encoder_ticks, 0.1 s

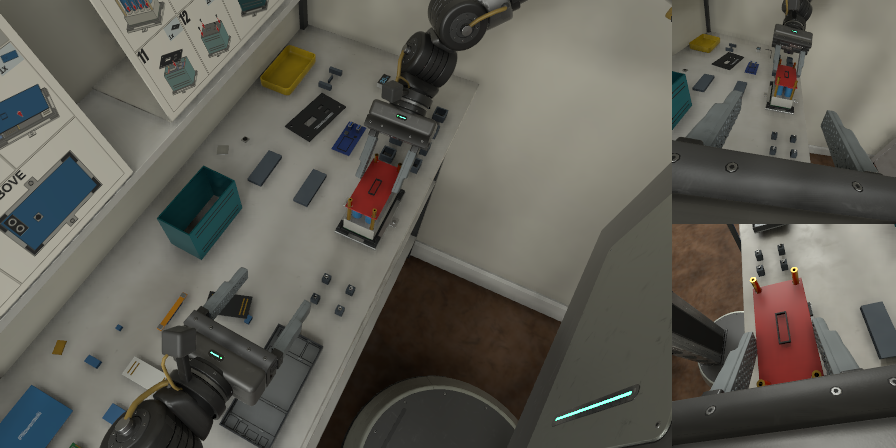R joints 72 59 -106 101 -32 29 -144, 431 -240 937, -10 78 -61, 99 13 0, 57. L joints 60 51 -99 118 0 12 -126, 420 60 1037, 9 -97 -20, -100 -10 0, 82. Torso joints 843. Base. Camera 239 205 1585, 27 -43 -86, -83 -56 2
2863,2715,843,3194,1690,2379,409,57,2734,2624,917,3386,2046,2185,617,82,843,0,0,2048

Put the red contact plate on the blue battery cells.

2863,2715,843,3193,1690,2379,408,71,2734,2624,917,3386,2046,2185,617,82,843,0,0,2048
